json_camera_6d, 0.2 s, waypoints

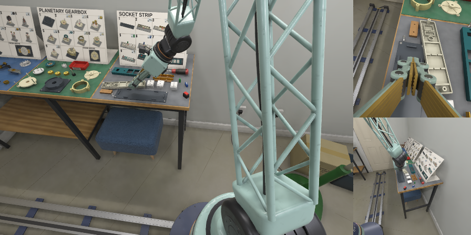R -221 -166 823, -67 41 62, 12 -76 63, 0. Base. Camera 590, 0 -64 -77
{"arm": {"position": [-0.221, -0.166, 0.823], "rotation": [-0.734, -0.498, -0.463, 0.119, -0.764, 0.634], "gripper": 0.000}, "base": [0.000, 0.000, 0.000]}

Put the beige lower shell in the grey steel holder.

{"arm": {"position": [-0.221, -0.167, 0.824], "rotation": [-0.736, -0.496, -0.461, 0.117, -0.763, 0.636], "gripper": 0.000}, "base": [0.000, 0.000, 0.000]}
